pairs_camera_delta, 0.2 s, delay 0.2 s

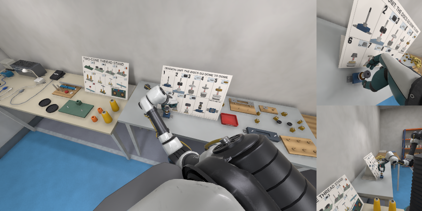R 60 12 765, -1 64 77, 75 -51 43, 43, tips 15 18 124, 23 75 126, 6 76 125, -10 40 66, -21 39 59. Base. Head -32 50. Camera 688, 0 -64 -77

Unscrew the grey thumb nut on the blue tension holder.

position x=-3 y=+1 z=+1 rotation rx=-0.3 ry=+13.4 rz=+15.5 thumb thumb_x=+0 thumb_y=+0 thumb_z=+0 index index_x=+0 index_y=+0 index_z=+0 middle middle_x=+0 middle_y=+0 middle_z=+0 ring ring_x=+0 ring_y=+0 ring_z=+0 little little_x=+0 little_y=+0 little_z=+0 | base forward=+0 left=+0 turn_left=+0.0
